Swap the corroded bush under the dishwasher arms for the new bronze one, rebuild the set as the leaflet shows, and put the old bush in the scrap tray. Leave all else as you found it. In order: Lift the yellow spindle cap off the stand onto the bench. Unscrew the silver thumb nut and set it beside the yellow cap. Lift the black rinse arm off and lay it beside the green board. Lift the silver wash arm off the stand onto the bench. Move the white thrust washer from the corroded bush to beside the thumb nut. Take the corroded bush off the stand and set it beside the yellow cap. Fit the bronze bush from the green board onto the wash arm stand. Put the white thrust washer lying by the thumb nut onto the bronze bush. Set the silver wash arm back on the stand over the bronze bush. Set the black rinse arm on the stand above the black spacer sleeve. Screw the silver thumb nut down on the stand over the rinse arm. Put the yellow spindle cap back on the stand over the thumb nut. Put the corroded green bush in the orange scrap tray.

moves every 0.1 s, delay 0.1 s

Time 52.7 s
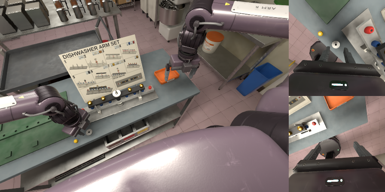C558 R542617351500600499599500514110e603535313 L427656301497600503539498592046e384546256

L501477503502518502500
L502478504502518502500
L504480505502518502500
L504481505502518502500
L504482506502519502506
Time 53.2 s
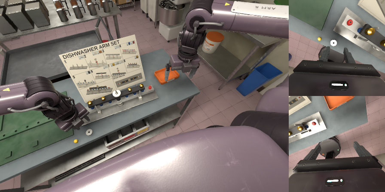C558 R542618351500600499599500514110e603535314 L428644304495599509569497572046e384537255

L505483506502519502500
L506484507502518502500
L506485508503518501500
L506487509503518501500e504490501
L507488510502518501500
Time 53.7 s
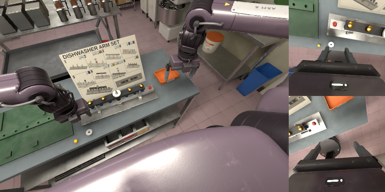C558 R542618351500600499599500514110e603535313 L431635308496599515590498543052e385532254

L508490510502518501500
L509491511503518501500
L509493512503518501500
L509494513503518501500
L510496514503518501500
